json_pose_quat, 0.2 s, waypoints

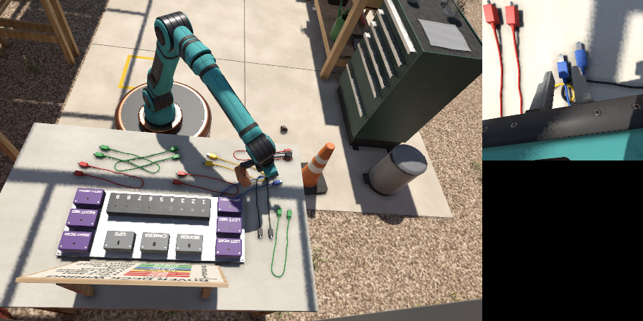R 547 636 889, -18 36 -91, 90 44 0, 26. Camera 1151 457 1889, -53 4 -85, -15 98 14
{"arm": {"position": [0.547, 0.636, 0.889], "rotation": [0.177, -0.517, -0.831, -0.108], "gripper": 0.026}}

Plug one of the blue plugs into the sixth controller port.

{"arm": {"position": [0.543, 0.641, 0.867], "rotation": [0.145, -0.538, -0.825, -0.094]}}
